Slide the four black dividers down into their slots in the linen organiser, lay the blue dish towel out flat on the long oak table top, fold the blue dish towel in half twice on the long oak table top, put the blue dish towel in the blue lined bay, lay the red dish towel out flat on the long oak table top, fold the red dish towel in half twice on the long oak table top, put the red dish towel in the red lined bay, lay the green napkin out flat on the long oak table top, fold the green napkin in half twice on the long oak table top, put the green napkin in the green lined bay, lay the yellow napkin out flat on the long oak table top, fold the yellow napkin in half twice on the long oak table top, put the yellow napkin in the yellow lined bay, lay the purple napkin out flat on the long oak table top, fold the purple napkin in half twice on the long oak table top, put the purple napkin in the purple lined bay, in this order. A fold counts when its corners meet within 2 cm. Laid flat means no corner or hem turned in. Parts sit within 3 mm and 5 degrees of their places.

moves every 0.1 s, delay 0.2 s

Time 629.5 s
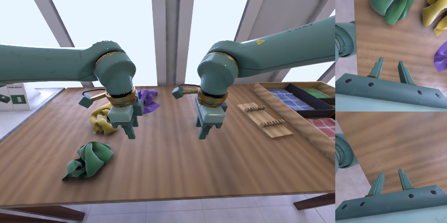C542 R529577308500600500500500600040e596498282 L474576308500600500500500600040e408517288 E500542

B495551505
B495549505
B495546505
R500500499 B495542504
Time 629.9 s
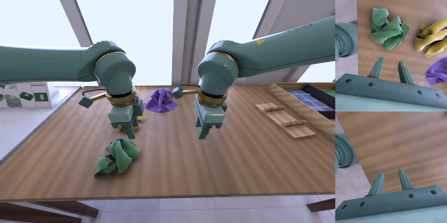C542 R529577308500600500500500600040e596498282 L474576308500600500500500600040e407517288 E500542

B496539504
B496536504
B497533503
B497530503
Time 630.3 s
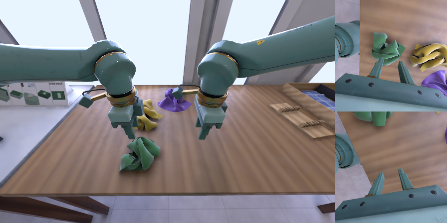C542 R529577308500600500500500600040e595498282 L474576308500600500500500600040e406517288 E500542

B497527503
B498523502
B498519502
B498515502
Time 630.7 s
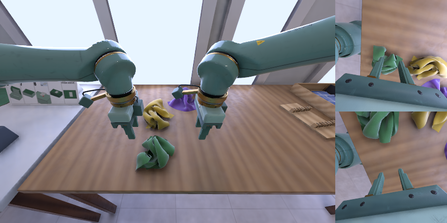C542 R529577308500600500500500600040e594498282 L474576308500600500500500600040e406517288 E500542

B499511501
B500507501
hold
hold
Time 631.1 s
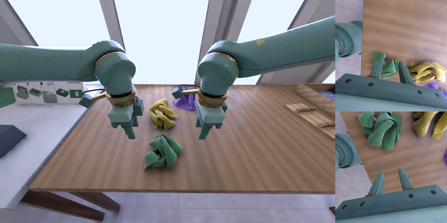C542 R529577308500600500500500600040e593498282 L474576308500600500500500600040e405517288 E500542

hold
hold
hold
R498500497500503500460 L501500502500498500460
R496500493500506500500 L501500504500495501500
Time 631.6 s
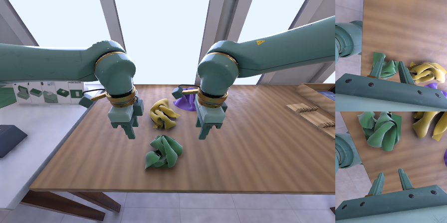C542 R529577308500600500500500600040e593498282 L474576308500600500500500600040e404517288 E500542

R492500489500511501500 L501500508500490501500
R489500486500515501500 L502500512500486501500
R488500484500518500500 L504500514499484501500
R487500483501519501500 L504501515499483502500
